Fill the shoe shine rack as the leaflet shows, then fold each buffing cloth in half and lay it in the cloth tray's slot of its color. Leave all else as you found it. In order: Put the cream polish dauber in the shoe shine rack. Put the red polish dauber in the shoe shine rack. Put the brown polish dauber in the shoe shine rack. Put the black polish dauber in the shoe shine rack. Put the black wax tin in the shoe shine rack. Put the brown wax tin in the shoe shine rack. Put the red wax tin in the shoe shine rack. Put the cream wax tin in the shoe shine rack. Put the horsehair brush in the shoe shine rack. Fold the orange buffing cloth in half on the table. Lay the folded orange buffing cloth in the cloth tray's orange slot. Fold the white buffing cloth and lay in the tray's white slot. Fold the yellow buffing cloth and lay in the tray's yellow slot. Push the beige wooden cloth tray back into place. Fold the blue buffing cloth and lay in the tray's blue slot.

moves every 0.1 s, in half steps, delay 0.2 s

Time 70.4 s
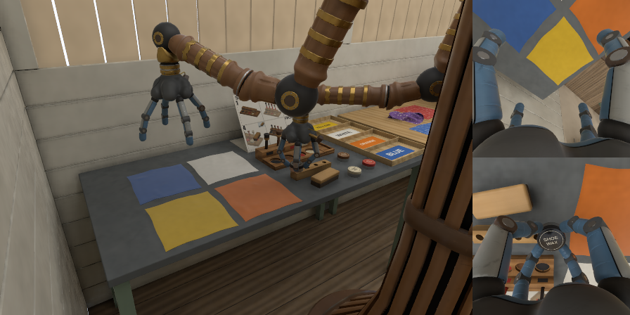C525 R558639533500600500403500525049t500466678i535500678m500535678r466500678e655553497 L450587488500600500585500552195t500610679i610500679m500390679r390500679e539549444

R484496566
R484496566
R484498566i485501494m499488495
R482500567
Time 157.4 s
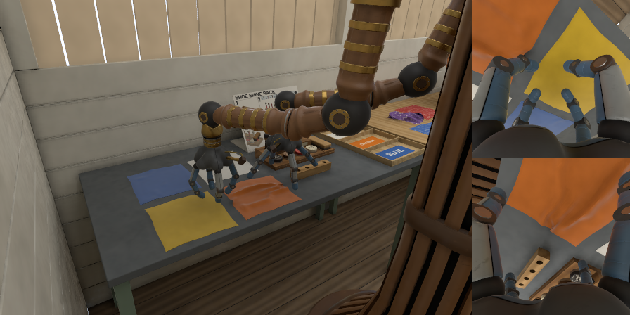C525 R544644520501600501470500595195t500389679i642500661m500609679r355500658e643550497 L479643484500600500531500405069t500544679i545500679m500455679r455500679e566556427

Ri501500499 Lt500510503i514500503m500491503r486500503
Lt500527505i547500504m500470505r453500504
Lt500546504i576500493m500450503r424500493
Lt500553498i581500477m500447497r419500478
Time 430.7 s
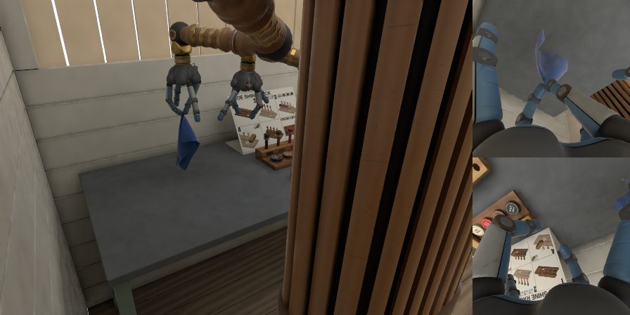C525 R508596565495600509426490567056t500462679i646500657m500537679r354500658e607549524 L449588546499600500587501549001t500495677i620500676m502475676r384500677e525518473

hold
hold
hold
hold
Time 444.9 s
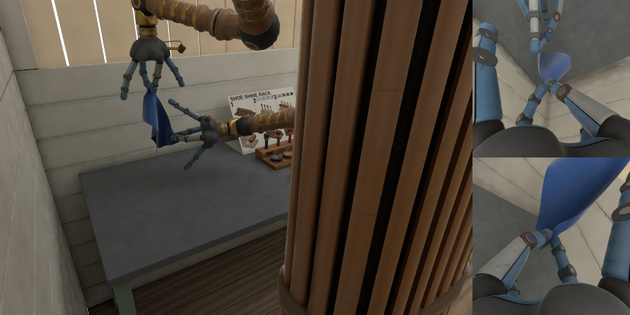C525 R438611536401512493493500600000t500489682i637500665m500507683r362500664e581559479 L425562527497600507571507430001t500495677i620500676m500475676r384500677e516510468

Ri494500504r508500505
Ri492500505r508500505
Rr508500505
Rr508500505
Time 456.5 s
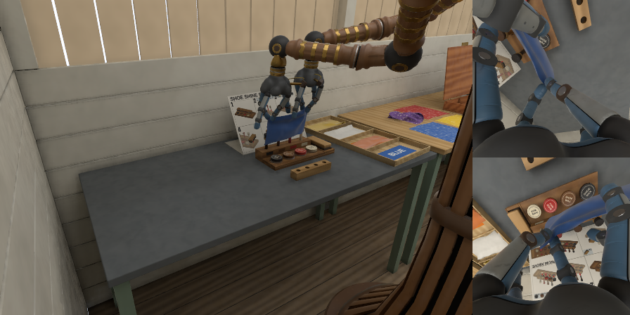C525 R582599593496600506417493555000t500489682i615500677m500507683r384500677e687507597 L543600563496600506578507438001t500495677i620500676m500475676r384500677e639532511

B498437500
B498437500
B499438500
B499440500
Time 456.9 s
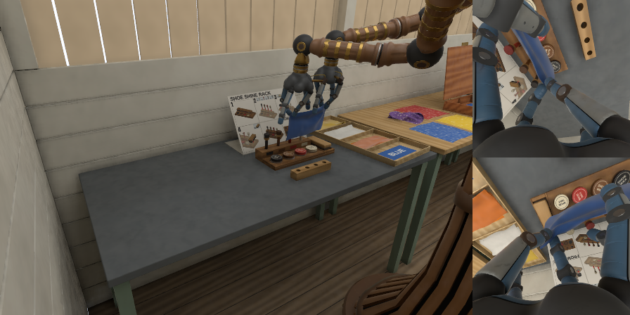C525 R606599607496600506417493555000t500489682i615500677m500507683r384500677e711508611 L568600577496600506578507437001t500495677i620500676m500475676r384500677e664532525

B498442500
B498443500
B499445500
B499447500
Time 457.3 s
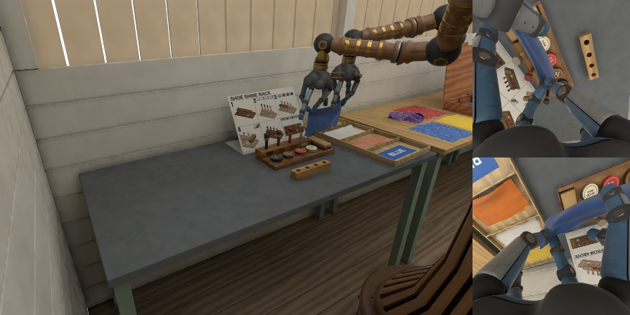C525 R629599620496600506417493555000t500489682i615500677m500507683r384500677e734508624 L590600590496600506578507437001t500495677i620500676m500475676r384500677e686532538

B499450500
B499453500
B499455500
B498457500
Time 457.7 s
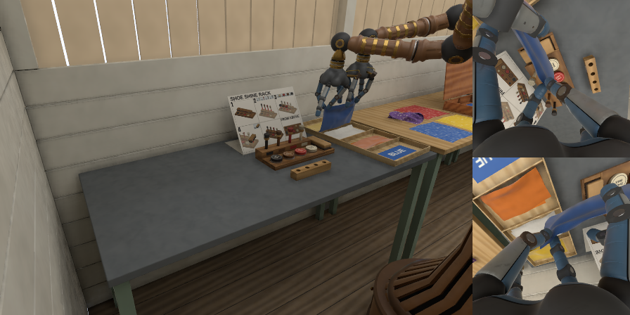C525 R651599632496600506417493555000t500489682i615500677m500507683r384500677e753507635 L612600603496600506578507437001t500495677i620500676m500475676r384500677e706532549

B499461500
B499464500
B499467500
B499471500
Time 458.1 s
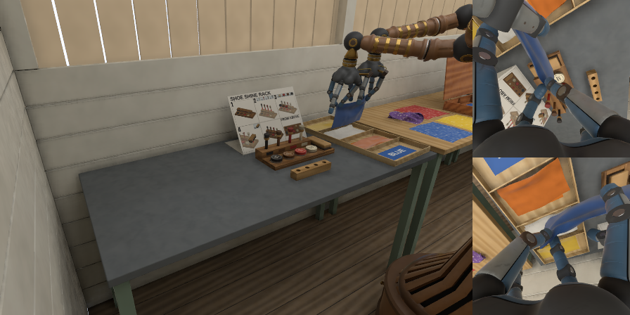C525 R664598640496600506417493555000t500489682i615500677m500507683r384500677e769507644 L625600610496600506578507437001t500495677i620500676m500475676r384500677e721532558

B500474500
B500478500
B499482500
B499485500
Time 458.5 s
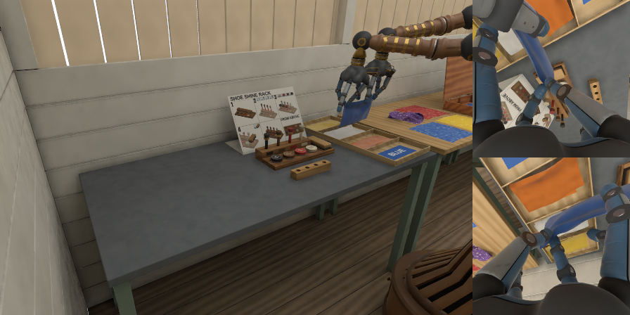C525 R674599646496600506417493555000t500489682i615500677m500507683r384500677e779507650 L635600616496600506578507438001t500495677i620500676m500475676r384500677e731532564

B500488500
B500493500
B500497500
hold
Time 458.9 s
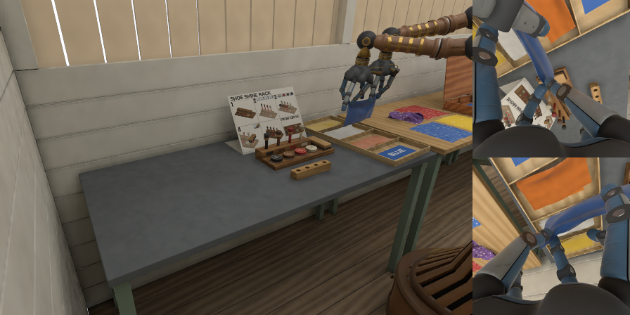C525 R679598648496600506417493555000t500489682i615500677m500507683r384500677e783507652 L640600618496600506578507438001t500495677i620500676m500475676r384500677e736532566

hold
hold
hold
hold
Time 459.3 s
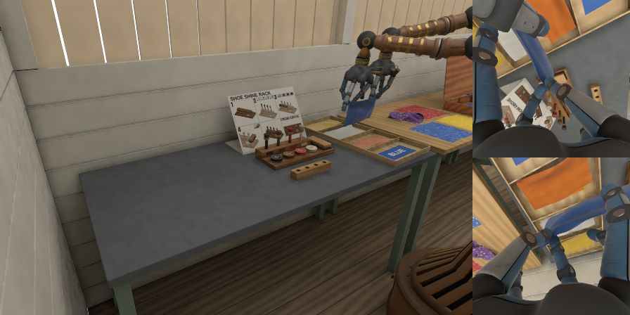C525 R679599648496600506417493555000t500489682i615500677m500507683r384500677e783507652 L640600618496600506578507438001t500495677i620500676m500475676r384500677e736532566

hold
hold
R502500495 L502500495
R505502493 L503502494
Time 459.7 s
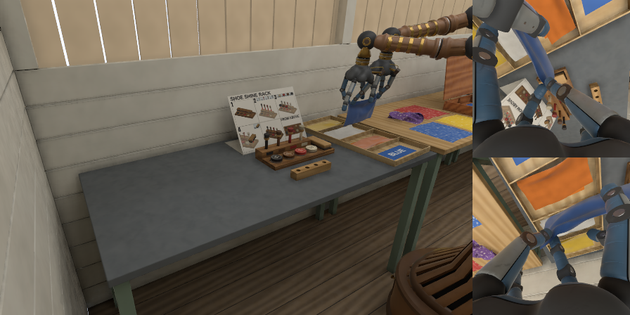C525 R679599648496600506417493555000t500489682i615500677m500507683r384500677e784507652 L640600618496600506578507438001t500495677i620500676m500475676r384500677e736532566

R511504491 L510504492
R516506491503500501500 L516506488503500501500
R519508489 L520510487
R520510487501500502500 L520510487501500502500
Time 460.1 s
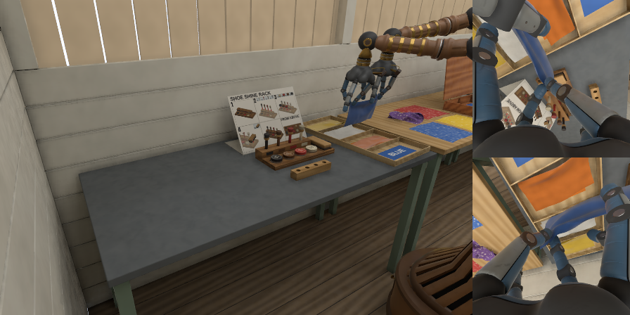C525 R681600647496600507417493555000t500489682i615500677m500507683r384500677e786509652 L642601617496600507578508438001t500495677i620500676m500475676r384500677e738533564

R520512487501500502500 L521510488501500502500
R520510487503500501500 L521510488503500501500
R520510487503500501500 L521510488
R521510488503500501500 L520512487
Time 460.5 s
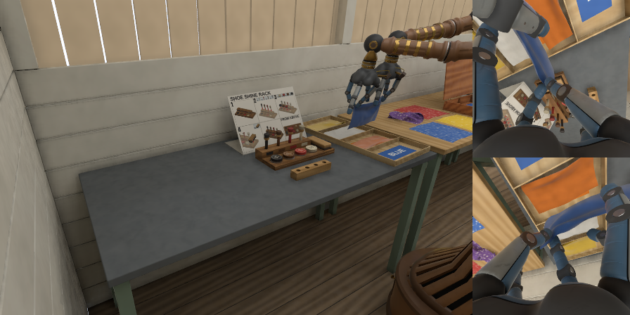C525 R686603645494600508417491555000t500489682i615500677m500507683r384500677e791511652 L647604615495599509578510438001t500495677i620500676m500475676r384500677e743535560

R521510488 L520512487503500501500
R520508487503500501500e514502501 L520510487
R523510487 L520510487
R521510488 L520510487501500502500
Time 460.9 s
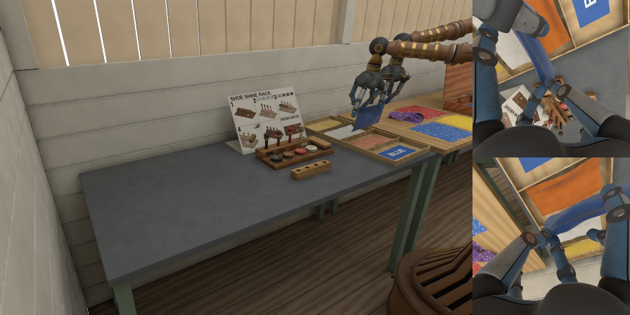C525 R690605643493599510417489555000t500489682i615500677m500507683r384500677e795512651 L652607613494599510578511438001t500495677i620500676m500475676r384500677e747536555

R520512487501500502500 L518510488
R521510488503500501500 L518510488503500501500
R521510488 L520512487
R521510488503500501500 L520510487503500501500
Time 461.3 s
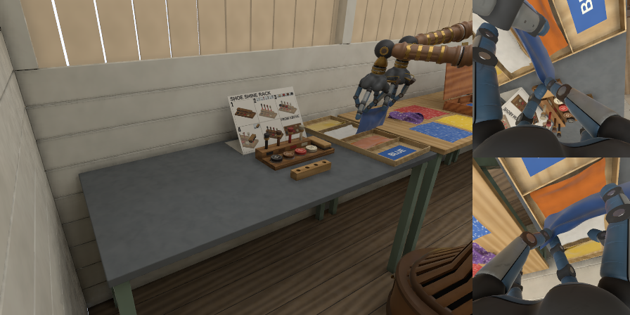C525 R695607641493599511417488555000t500489682i615500677m500507683r384500677e800514651 L656609611493599511578512438001t500495677i620500676m500475676r384500677e751537551

R520510487 L520510487
R519510485 L520510487
R519512485503500501500 L519514485501500502500
R518512483 L516514484503502501500
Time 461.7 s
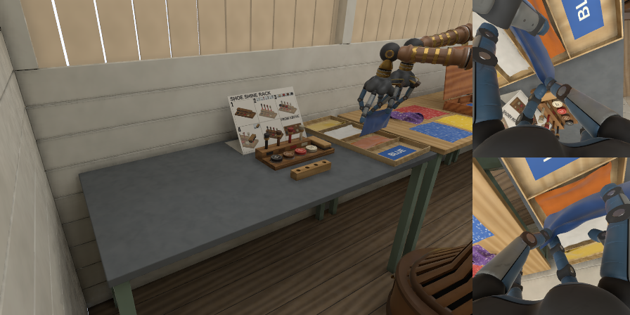C525 R700610639492599512417487555000t500489682i615500677m500507683r384500677e804516649 L660612609493599512578513438001t500495677i620500676m500475676r384500677e755538546

R514512481503500501500e509504495 L513514482503500501500
R513514482e505504497 L512516480
R511514482e506508494 L512516480503500501500
R512516480503500501500e508510493 L513514482
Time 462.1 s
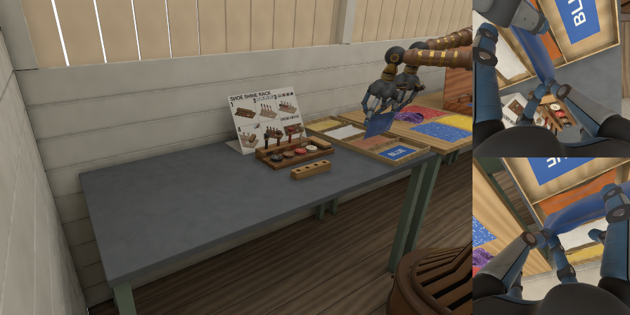C525 R703614635491599514417485554000t500489682i615500677m500507683r384500677e807517648 L664616605492599514577515438001t500495677i620500676m500475676r384500677e759538541

R512514480 L513514482
R513516482 L512516480501500502500
R511516482 L513516482
R509516483 L511516482
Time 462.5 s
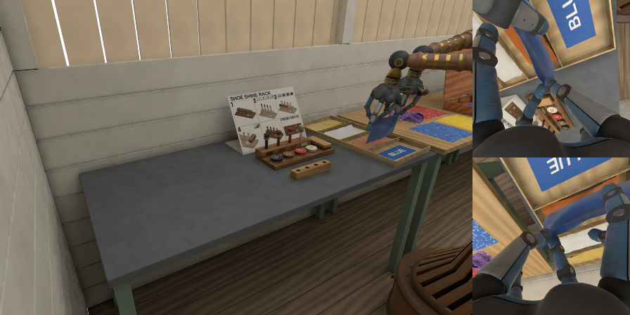C525 R706618631491598515418484554000t500489682i615500677m500507683r384500677e809520647 L667620601491598515577517438001t500495677i620500676m500475676r384500677e762539537

R509518483 L509516483
R507522484 L507520484
R505522488 L508522489
R506522490 L506524490
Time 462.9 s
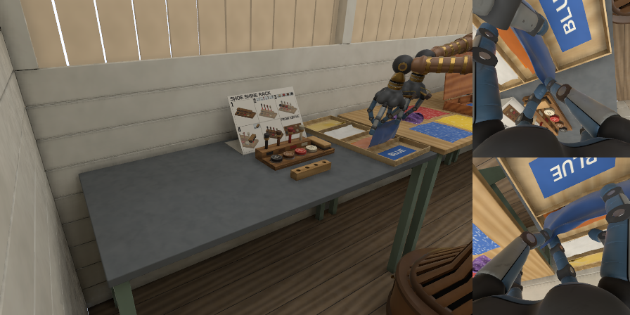C525 R708621629491598515418484554000t500489682i615500677m500507683r384500677e810522645 L669623599491598515577517438001t500495677i620500676m500475676r384500677e763539533

R505522488 L504522491e502494508
R506520485 L505520488e506488515
R507516484 L507518484e510486513
R511514482 L512514480e513484511
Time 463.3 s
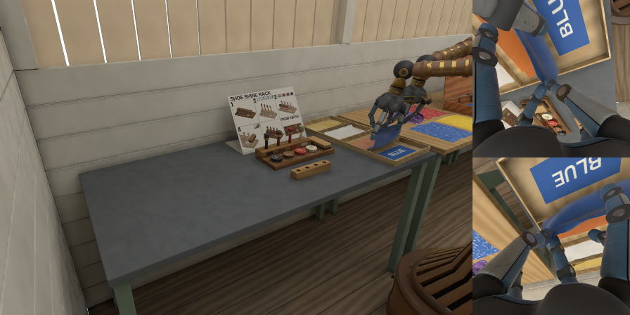C525 R709627627491598515417484554000t500489682i615500677m500507683r384500677e810525643 L670628597491598515577517438001t500495677i620500676m500475676r384500677e764538534

R512512477 L513510479e515482510
R512512477 L512510480e513482511
R511512478 L512512480e511482512
R510514481 L509512479e510486510
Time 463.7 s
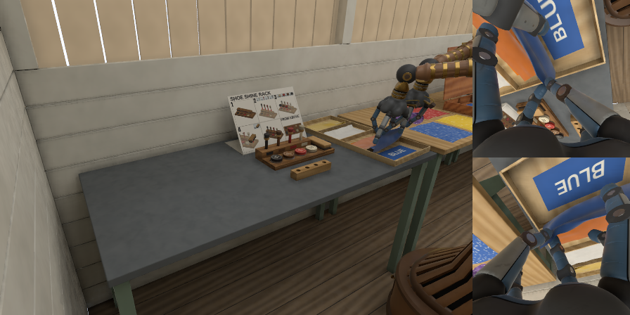C525 R712630622491598515418484554000t500489682i615500677m500507683r384500677e812527641 L673632593491598515577517438001t500495677i620500676m500475676r384500677e768534535

R509510483 L508510482e507492505
R508506486 L507508484
R505504488 L506506490
R502504492 L503504494
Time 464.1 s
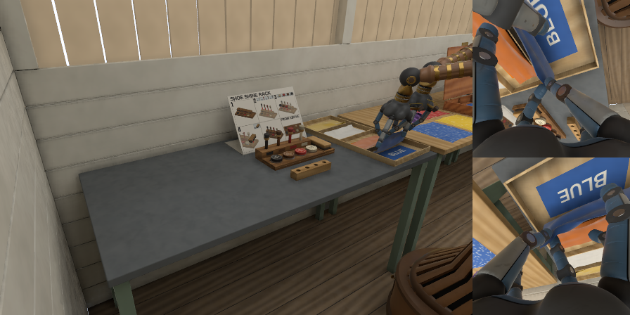C525 R714632620491598515418484554000t500489682i615500677m500507683r384500677e813528640 L675634590491598515577517438001t500495677i620500676m500475676r384500677e771532536

hold
hold
hold
hold
R500500496 L502500495
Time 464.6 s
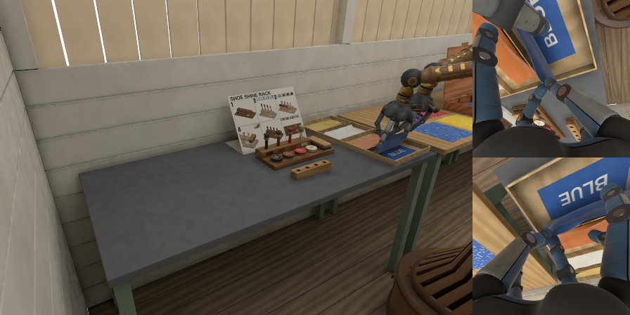C525 R714633619491598515418484554000t500489682i615500677m500507683r384500677e813529639 L675635589491598515577517438001t500495677i620500676m500475676r384500677e771532535

R502502495 L502502492499500498500
R504504491497500499500 L504504491
R505506488 L506508490497500499500
R507508487497500499500 L507510487496500497500
R508510486496500497500 L507510484496500497500
